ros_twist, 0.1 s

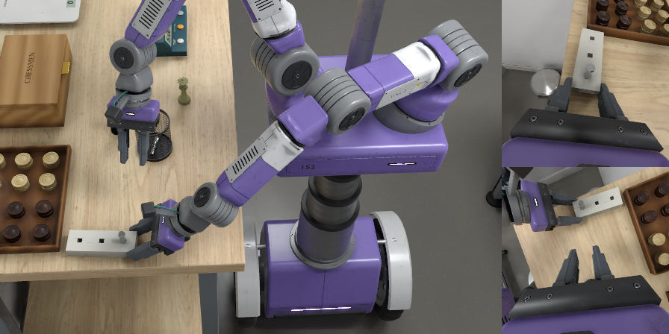R 167 -488 138, 42 -8 -90, -18 -98 0, 28. L 301 -491 21, -5 -74 -67, -100 7 0, 49. Camera 1017 -335 1251, -59 6 -81, 6 100 3

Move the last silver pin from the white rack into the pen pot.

right_twist: {linear: {x: 0.196, y: -0.046, z: -0.059}, angular: {x: 0.03, y: -0.02, z: 0.08}}
right_gripper: {position: 0.028}
left_twist: {linear: {x: 0.000, y: 0.000, z: 0.000}, angular: {x: 0.00, y: 0.00, z: 0.00}}
left_gripper: {position: 0.039}
